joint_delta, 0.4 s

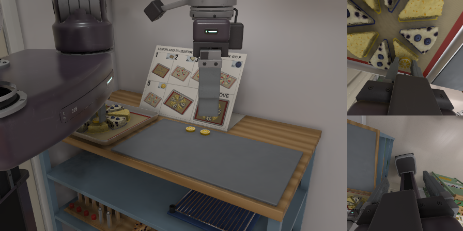R joints -28 7 24 111 0 38 28, 347 -34 325, 0 0 -100, 0 -100 0, 94. L joints 110 58 20 101 -2 2 -37, -54 507 54, 0 -1 -100, 94 -33 1, 35. Torso joints 880. Base. Camera 342 -503 480, -10 92 -37, 99 11 -1

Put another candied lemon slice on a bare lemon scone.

L502514502493542485455515 B500500500
